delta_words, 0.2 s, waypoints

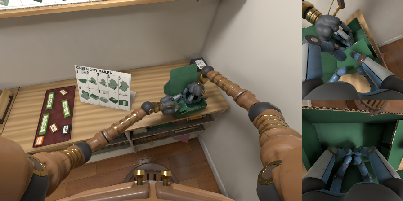R 299 898 570, -27 94 -23, -87 -13 47, 18, tips 0 -19 179, 18 0 178, 0 19 178, -18 0 178. L 203 822 495, 79 48 38, 47 -6 -88, 15, tips 0 0 179, 35 0 132, 0 -34 132, -34 0 132. Base. Head 1 57. Camera 923, 0 84 54, 100 0 0

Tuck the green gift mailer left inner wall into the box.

R left 2 down 15 near 5 tipnear 2 open 3t500498502i500500500m500500500r465498512 L right 6 down 10 away 4 tipnear 4 ccw 3 tipleft 9 open 4t500504502i500501500m500500500r500500500 B500500500
